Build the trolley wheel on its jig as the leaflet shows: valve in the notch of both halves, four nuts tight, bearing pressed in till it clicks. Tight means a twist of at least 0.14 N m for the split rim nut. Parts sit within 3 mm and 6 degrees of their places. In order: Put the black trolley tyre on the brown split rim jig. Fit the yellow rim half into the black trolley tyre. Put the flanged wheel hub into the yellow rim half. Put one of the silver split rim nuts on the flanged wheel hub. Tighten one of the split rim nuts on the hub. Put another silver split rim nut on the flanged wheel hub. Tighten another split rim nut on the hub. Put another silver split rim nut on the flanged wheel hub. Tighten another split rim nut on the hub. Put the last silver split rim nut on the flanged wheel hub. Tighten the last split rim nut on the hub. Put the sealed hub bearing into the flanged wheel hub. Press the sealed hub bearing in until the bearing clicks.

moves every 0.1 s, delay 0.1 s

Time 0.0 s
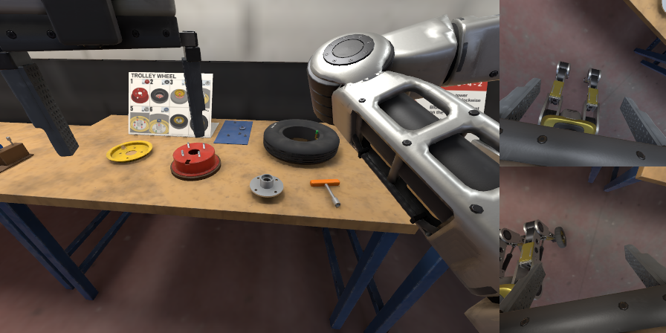C534 R597549298500600500594500533110e531513320 L473524301500600500594500533110e414498270 E481534

hold
R502499499500500499500
R509495496499500495500
R520489491497501489500
R533480484495502482500e507500502
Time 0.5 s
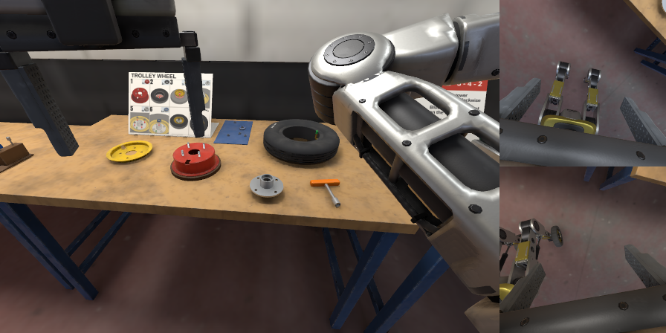C534 R601547297508600498594493533110e532513320 L473524301500600500594500533110e414498270 E481534

R544468476493503476500e510496502
R551453468490505470500e512496502
R552438460487506464500e513499503
R548422453484508460500e515500503
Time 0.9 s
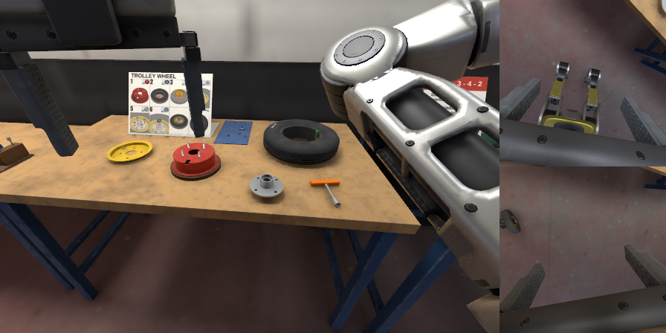C534 R622528284548586484586458530110e537511321 L473523301500600500594500533110e414498270 E481534

R540408451484511457500e518502504
R530397454486513454500e520503504
R516390460489514451500
R498389465491514451500
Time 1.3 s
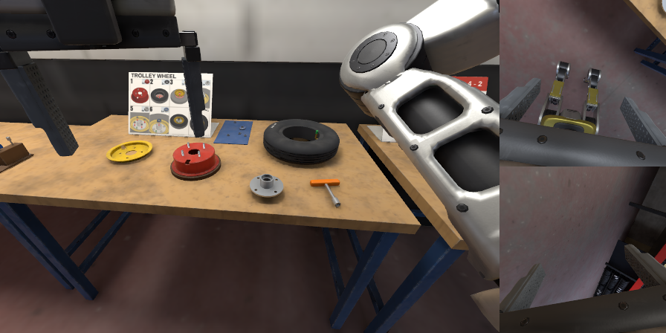C534 R635492266581544461556423530110e543511322 L473523301500600500594500533110e414498270 E481534

R481394472491513454500
R470407479491512459500
R465423486491510465500
R466442492492508472500
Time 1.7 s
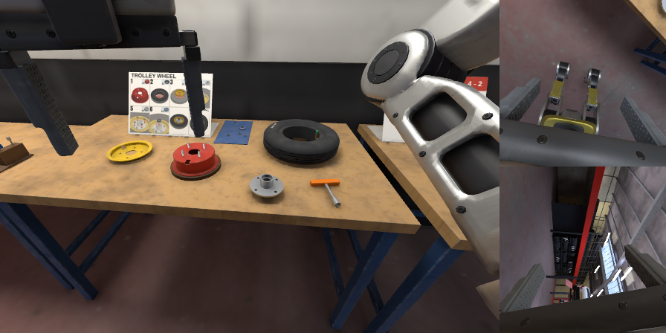C534 R624446254580479443501407536110e552512323 L473523301500600500594500533110e414498270 E481534

R473461497495506480500
R484479499497504489500
R494492500
hold
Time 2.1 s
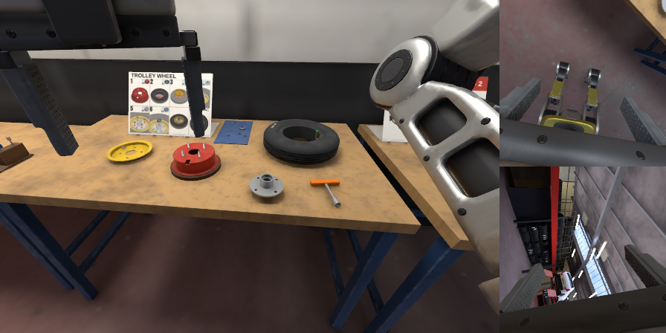C534 R616435253571462440486410541110e555514324 L473523301500600500594500533110e414498270 E481534

hold
hold
R498498500500500499500
R489488498498502494500
R473473497495506487500
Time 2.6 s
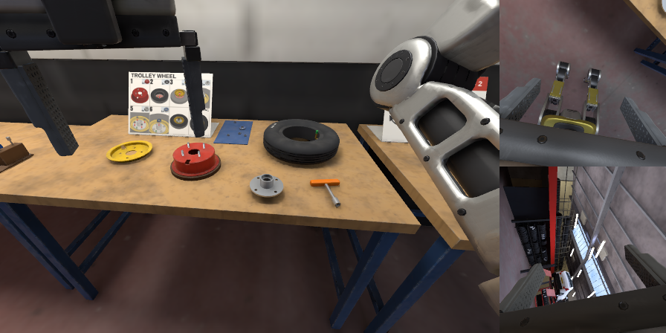C534 R615433253568459440484411542110e555514324 L473523301500600500594500533110e414498270 E481534

R454458497492510480500e515502500
R434448501489513473500
R413444510486517466500
R394448523483520461500
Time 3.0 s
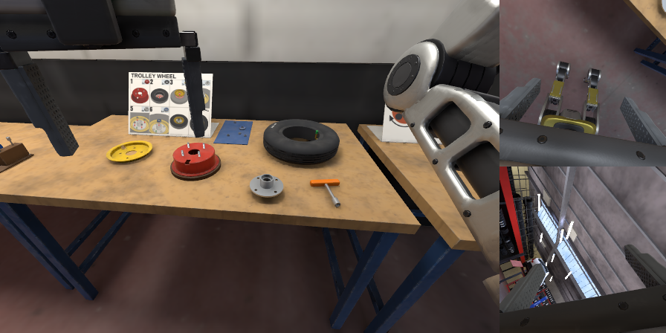C534 R587413254535429438462429560110e561514323 L473524301500600500594500533110e414498270 E481534

R380459541480522458500
R374477559478523457500
R377498576477524456500
R388520588476524457500
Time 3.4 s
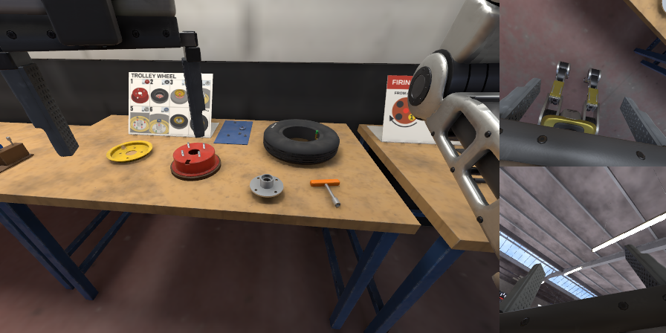C534 R535402276466413463458479588110e572515322 L473524301500600500594500533110e414498270 E481534

R408538594476523460500
R426550591477521464500
R447554581479518469500e518504494
R466550566482514475500e517501493
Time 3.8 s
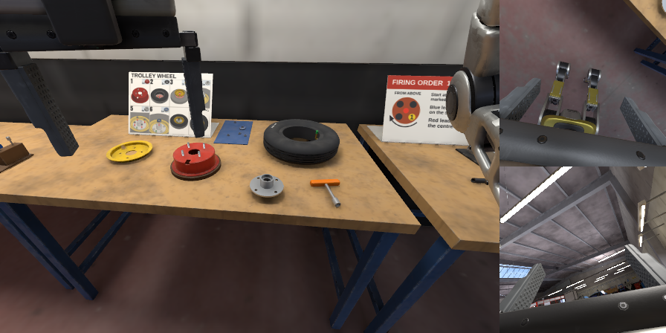C534 R502421314421439506488525596110e581517319 L473524301500600500594500533110e414498270 E481534

R480540547487510482500e513499494
R490525527492506489500
R497510511
R499502502499501499500
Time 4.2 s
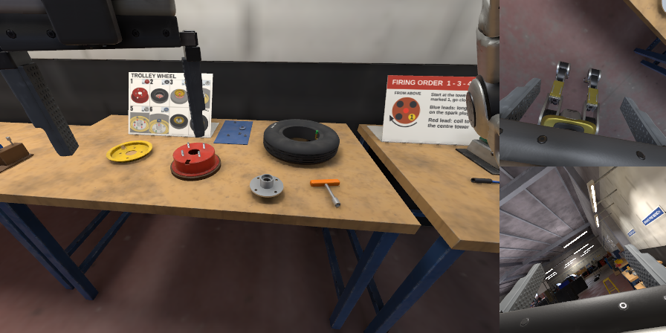C534 R497433327413456521503539592110e584517318 L473524301500600500594500533110e414498270 E481534

R500500500
hold
R500500500
R499503504499501499500
R496513513497503495500
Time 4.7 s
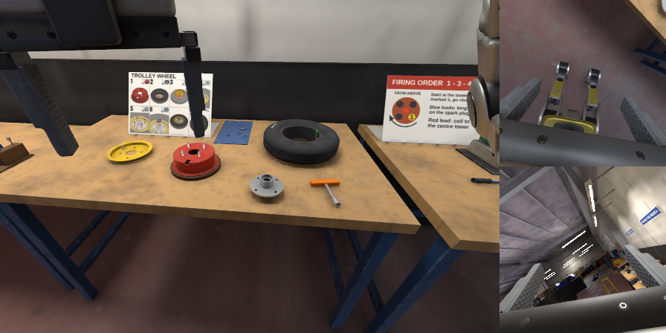C534 R497433327413456522503539592110e584517318 L473524301500600500594500533110e414498270 E481534

R493528527492506490500
R492545541488509484500
R495563553483512479500
R501581559479514474500
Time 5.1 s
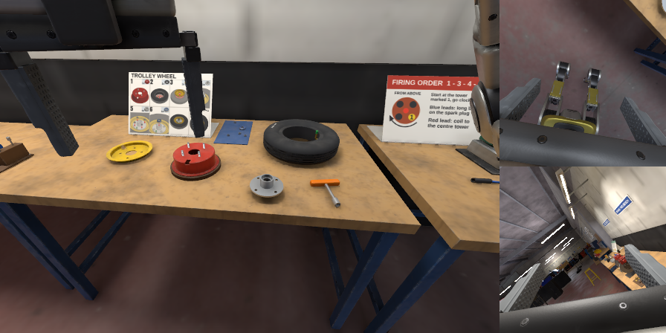C534 R494447341410476535520548585110e586518317 L473524301500600500594500533110e414498270 E481534

R512596561476515471500e515506493
R525608556473516468500e516506492
R540616546470516466500e514507493
R553618532468516465500e513508493
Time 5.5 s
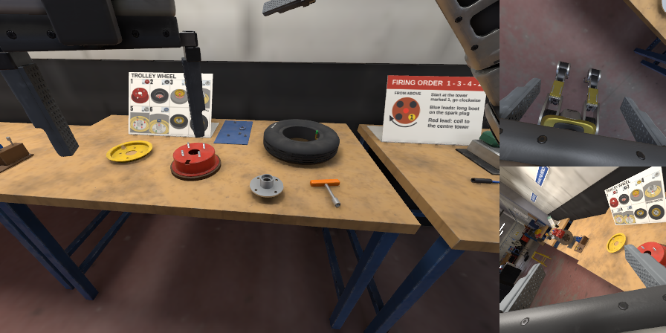C534 R503497368426540554566556550110e593523314 L473524301500600500594500533110e414498270 E481534

R564612517467516466500e512507493
R571601502467514468500e513508492
R572587489468513470500e512506492
R568572480470511473500e510506493
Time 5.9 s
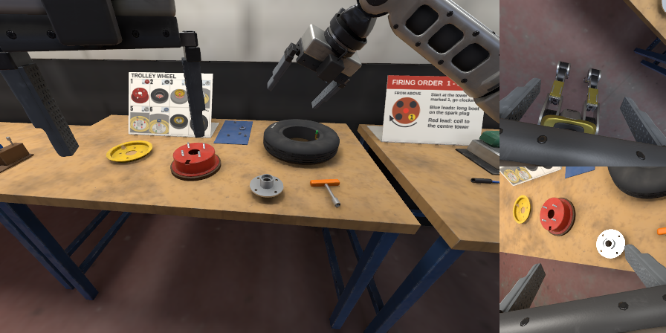C534 R532541370467588534595531511110e599526310 L473524301500600500594500533110e414498270 E481534

R561555476474509477500e508505494
R550539476478507482500e507503494
R537525480483505487500
R522514487489503491500
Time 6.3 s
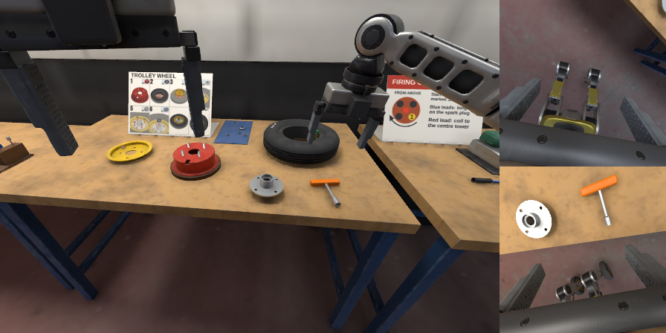C534 R555559361496600504600504495110e602528308 L473523301500600500594500533110e414498270 E481534

R510506494
hold
R500500500500500500500
hold
hold
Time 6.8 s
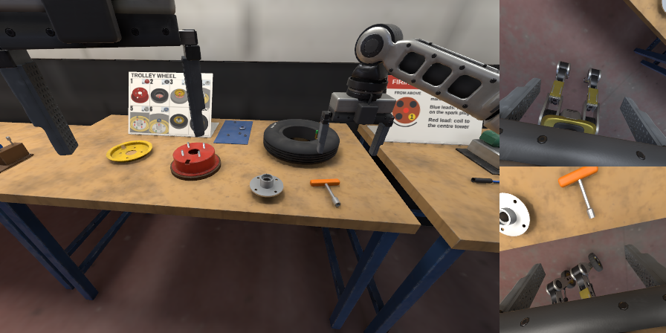C534 R557561359500600500600500493110e602528308 L473523301500600500594500533110e414498270 E481534

hold
B501500500
B506500499
B515500498
B527500496
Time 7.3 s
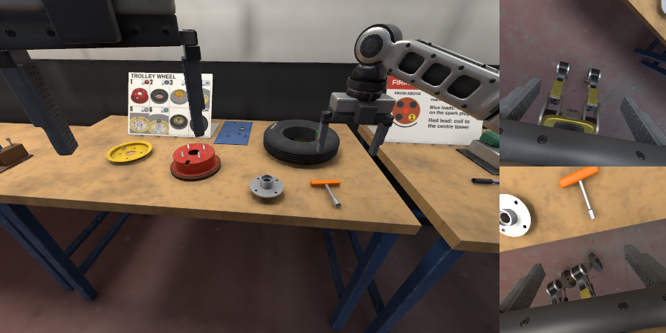C534 R557560359500600500600500493110e602528307 L473523301500600500594500533110e414498270 E481534

B537500495
B546500494
B553500493
B559499492
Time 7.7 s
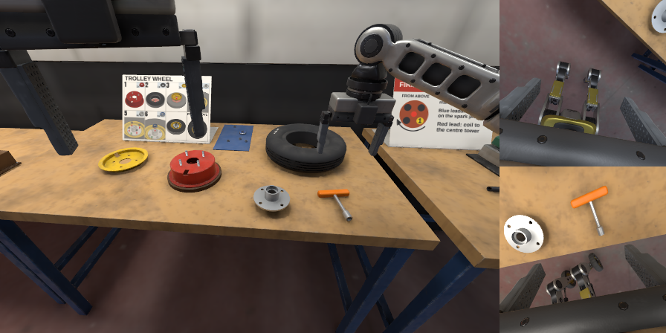C534 R557560359500600500600500493110e602528308 L473523301500600500594500533110e414498271 E481534

B564499491
B567499491
B568500491
B567500491
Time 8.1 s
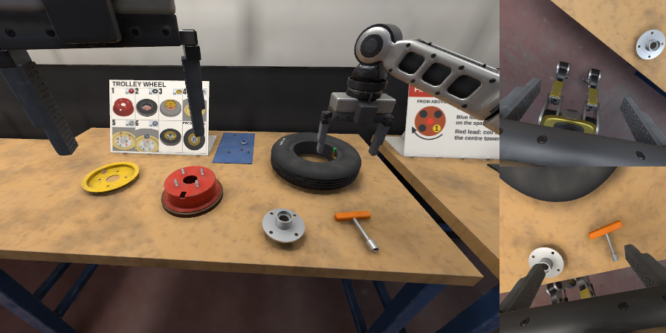C534 R557560359500600500600500493110e603528304 L473523301500600500594500533110e415498267 E481534

B565500491
B561499492
B556499493
B549500493
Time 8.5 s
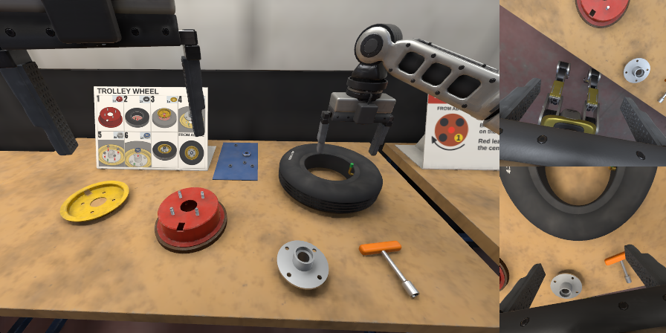C534 R557561359500600500600500493110e602528307 L473523301500600500594500533110e414498270 E481534

B541500494
B531500496
B521500497
B511500498
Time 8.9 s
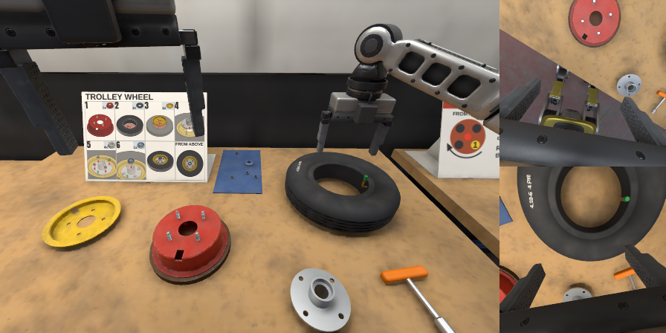C534 R557561359500600500600500493110e602528307 L473523301500600500594500533110e414497270 E481534

hold
hold
hold
hold
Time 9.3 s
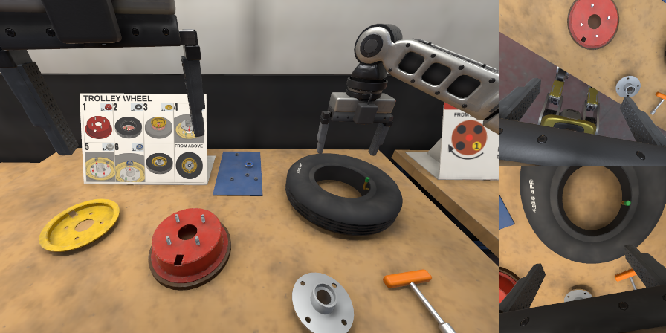C534 R557560359500600500600500493110e602528308 L473523301500600500594500533110e414498271 E481534

hold
E510510
E532534
E558561
E572576
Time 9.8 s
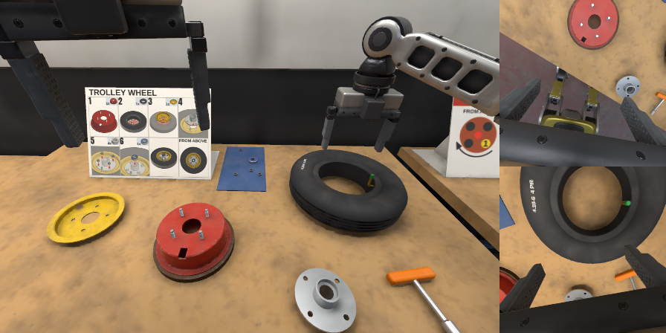C538 R566559356500600500599500486110e607527301 L478522303500600500596500527110e417496277 E485538

E565568
hold
hold
hold
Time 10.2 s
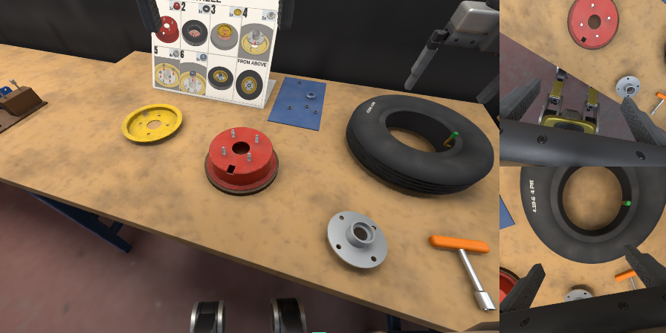C553 R593555340500600500593500463110e621522277 L495518310500600500600500503110e430492299 E499553

hold
hold
hold
hold
R498506510500502500500 L494507505500497500460e492499498
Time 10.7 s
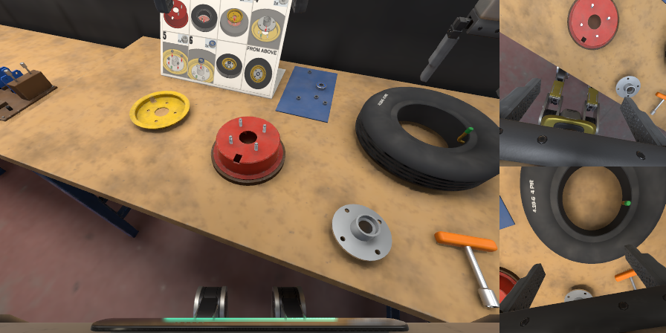C554 R596554338500600500592500461110e622522275 L497517310500600500600500501110e432492301 E500554

R495514521500505500500 L486514512500493500460e483497494
R491523534500509500500 L477523521500489500460e474496490
R490528544500513500500 L471529526500485500470e470497488
R489531548500514499500 L467533529500481500500e470505491
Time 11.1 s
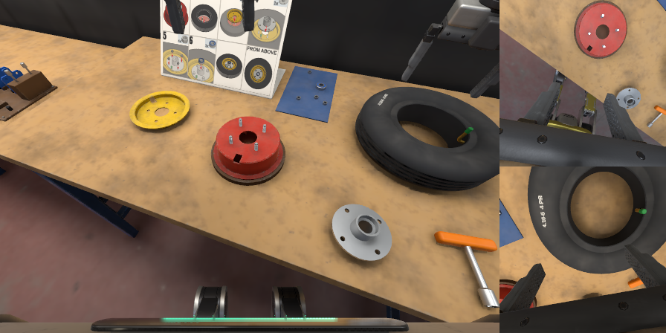C554 R593563352499600500587500450110e615524285 L488527318500600500599500517040e422490297 E500554

R489530546500513499500 L465536531500478500500e473515496
R492524536501510500500 L464537532500477500500e475519498
R495516525501507500500 L464536531500476500500
R498508513 L465535531500475500500
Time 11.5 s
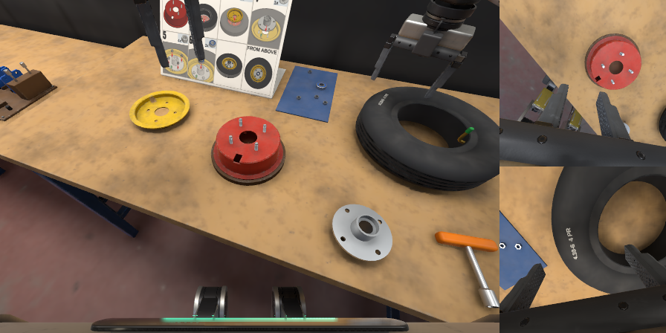C554 R589573367500600499578500437110e603526297 L473542331500600500587500549040e411497296 E500554

L465536531500475500500
L465536531501475500500
L465536531501474500500
L464536532500475500500
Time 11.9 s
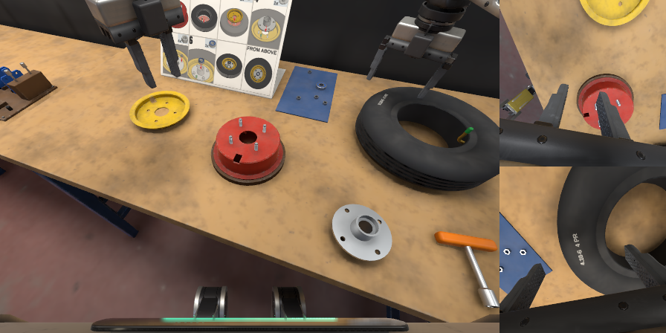C554 R589574368500600500578500437110e602527298 L458558345500600500563500578040e405506295 E500554

L464536532500476500500
L465536531501477501500
L466535531501478501500
L467534530500480500500
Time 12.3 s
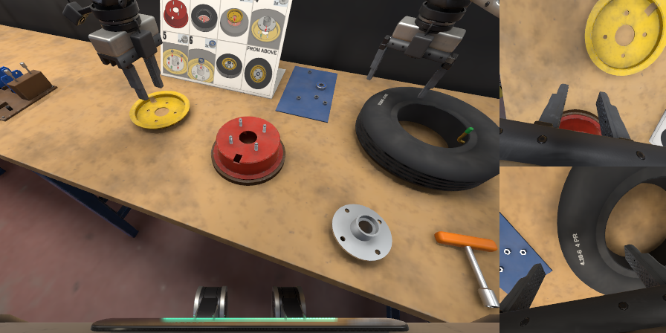C554 R589574368500600500578500437110e602527298 L444571356500600500536500593040e404512296 E500554

L470531527500483500500
L477524521501488500500
L485516514501493500500
L493507507501497500500
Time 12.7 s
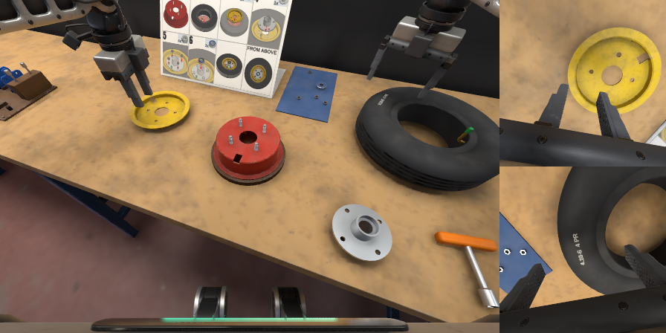C554 R589574368500600500578500437110e602527298 L431584367500600499513500599040e407521300 E500554

L498502503
hold
hold
hold
hold
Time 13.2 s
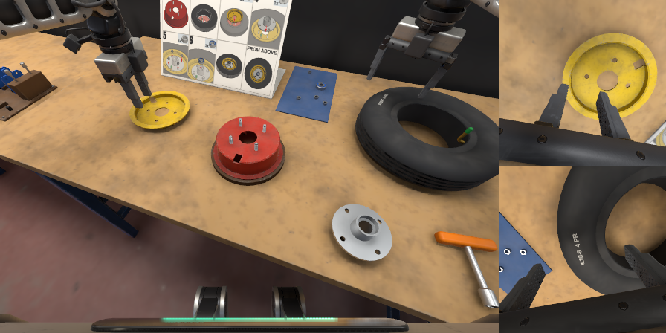C554 R589574368500600500578500437110e602527298 L431585368500600500513500599040e407521300 E500554

hold
L501499499
hold
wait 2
R500508501
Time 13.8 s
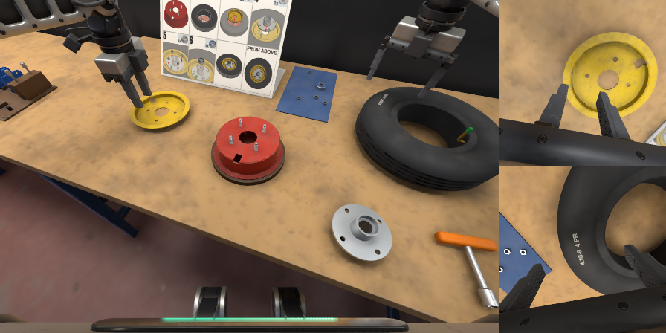C554 R589574368500600500578500437110e602527298 L431584368500600500513500599040e407521300 E500554

R500517501
R500526501500501500500
R501529500
R501529500
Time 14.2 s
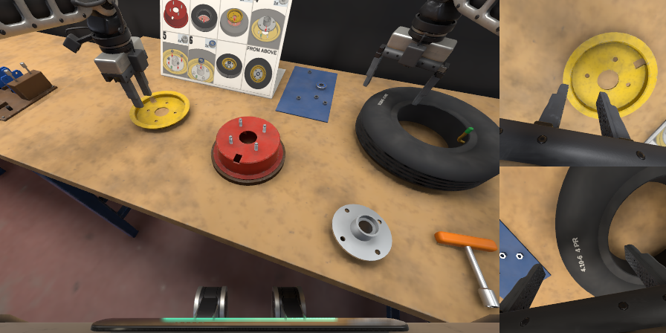C554 R589582369500600500577500436110e602531298 L431584368500600500513500599040e407521300 E500554

R500524500
R499518500
R500512500
R500507500
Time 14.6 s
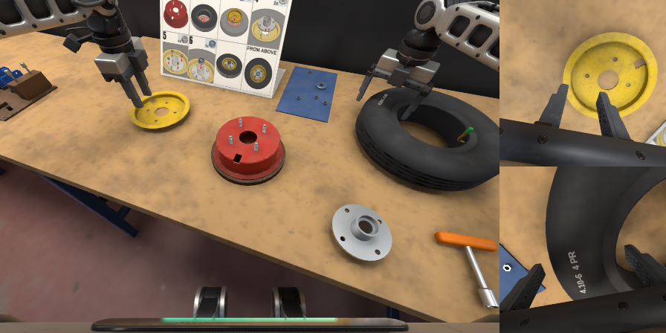C554 R589592369500600500577500436110e601535298 L431584368500600500513500599040e407521300 E500554

hold
hold
hold
R500499500500500500460
R500500500500500500460
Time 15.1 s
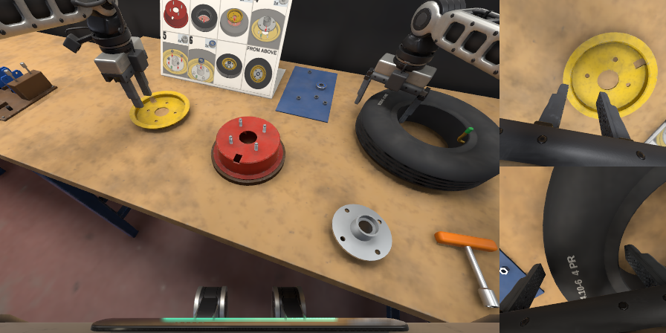C554 R589593369500600500577500436110e601535298 L431584368500600500513500599040e407521300 E500554

R500500500500500500460
R500500501500500500460
R500500501500500500490
R500500501500500500490
R500500501500500500490
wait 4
R500495501
R500490501
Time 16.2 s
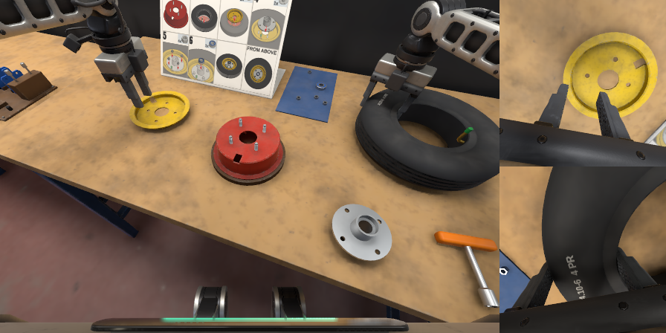C554 R589593369500600500577500436080e601535298 L431584368500600500513500599040e407521300 E500554

R500480501
R498471501500501499500
R495465501498505497500e493481507
R487458502496509496500
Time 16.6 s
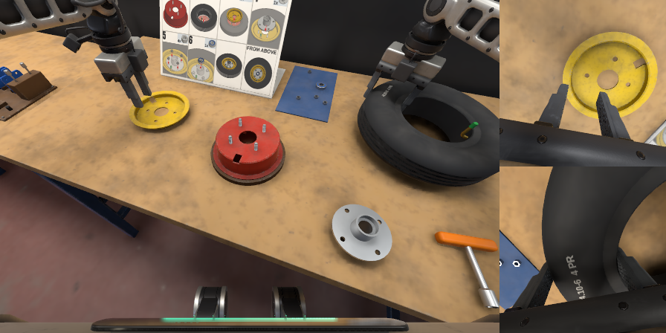C554 R588584370496600503574505433080e602532297 L431584367500600500513500599040e407521300 E500554

R474459504497512496500
R461466505497515496500
R451477505497518497500
R448482504497520498500
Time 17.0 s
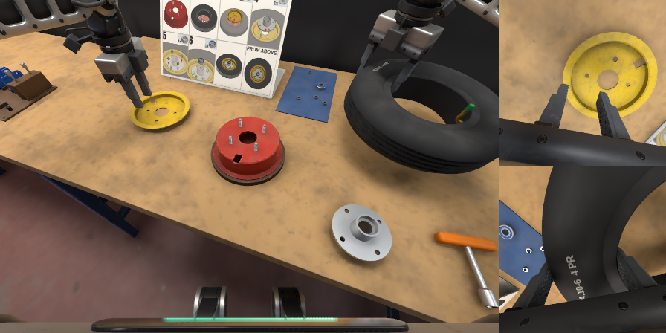C554 R572571372498600503556503417080e594526302 L431584367500600500513500599040e407521300 E500554

R446485502497521498500e465489518
R445487501496523498500e461488517
R444487499496525498500
R445488496495525499500
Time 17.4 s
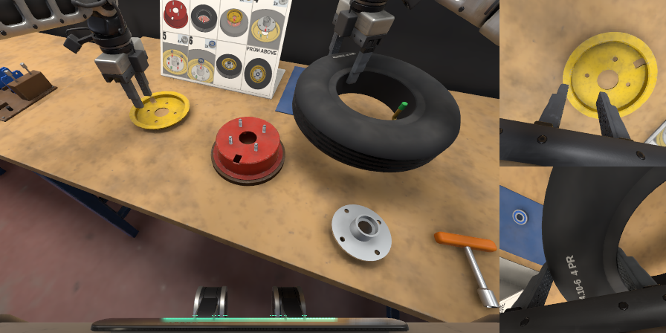C554 R549567374499600504522504402080e582524308 L431585367500600500513500599040e407521300 E500554

R445488493496524499500
R446488491496523500500
R447488488495520500500
R451490488495517501500e459490505
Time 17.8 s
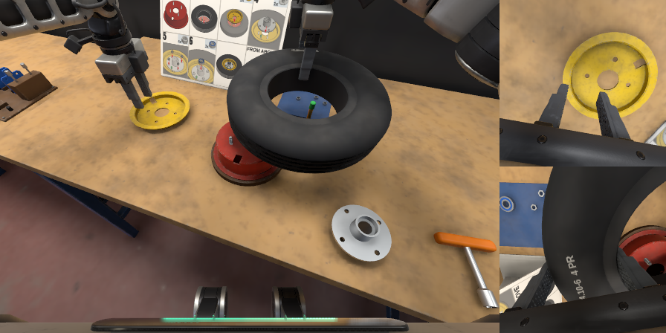C554 R528564372500600505488505401080e571523311 L431585367500600500513500599040e407521300 E500554

R457494489496513501500
R466498490496510502500
R479504492495506502500
R489507494495503502500
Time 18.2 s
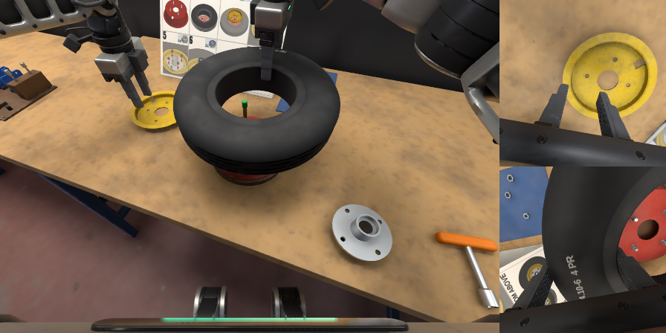C554 R510564368501600504468504405080e557521312 L431584368500600500513500599040e407521300 E500554

R497504496495501501500
R499499496
R500496496495500502500
R500496497494500503500
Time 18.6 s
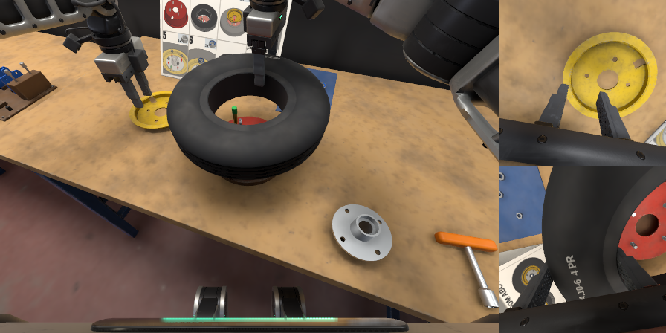C554 R509566368502600504467504406080e556522312 L431584367500600500513500599040e407521300 E500554

R500496497493500503500
R500496497493500503500
hold
hold
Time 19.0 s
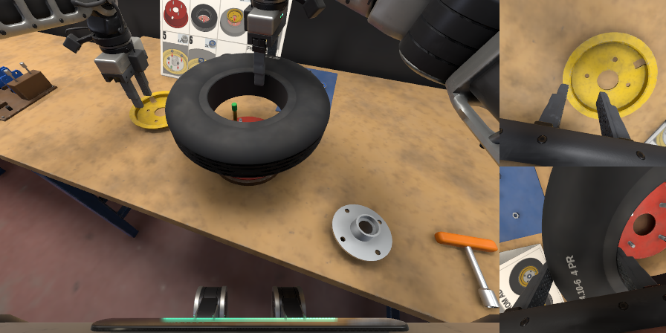C554 R509566368500600501467501406080e555522312 L431584367500600500513500599040e407521300 E500554

hold
R500496496494500502500
R500500496
R500508496
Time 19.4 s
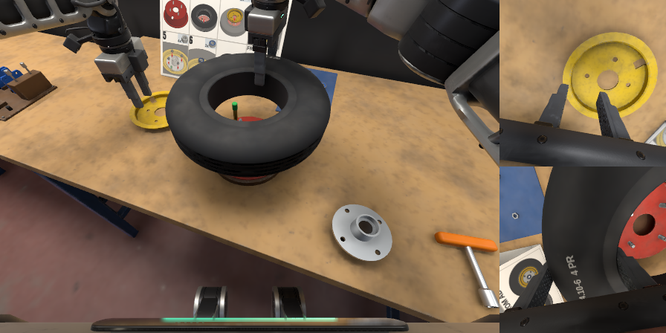C554 R509566368500600500467500405080e554522312 L431584367500600500513500599040e407521300 E500554

R500517496
R501524496
R501525496
R500522497
